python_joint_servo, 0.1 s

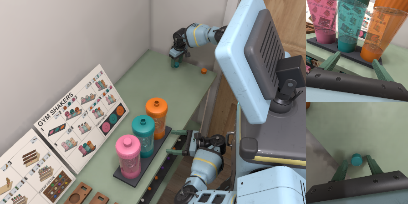R joints 82 69 -107 44 -70 60 4, 388 -727 22, 7 -5 -100, 55 84 0, 56. L joints 47 -9 -107 91 -36 -106 -83, 321 -130 56, 97 -4 -22, -4 -100 0, 96. Torso joints 516. Base. Camera 251 588 1106, 14 -66 -74, -98 -21 0
right.servo_j([1.437, 1.213, -1.867, 0.762, -1.226, 1.044, 0.069])
right.gripper.move(0.056)
left.servo_j([0.816, -0.156, -1.867, 1.596, -0.629, -1.857, -1.452])
left.gripper.move(0.096)
torso.move(0.516)
base.move(0.000, 0.000, 0.000)

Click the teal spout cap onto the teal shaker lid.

right.servo_j([1.418, 1.203, -1.864, 0.748, -1.214, 1.032, 0.061])
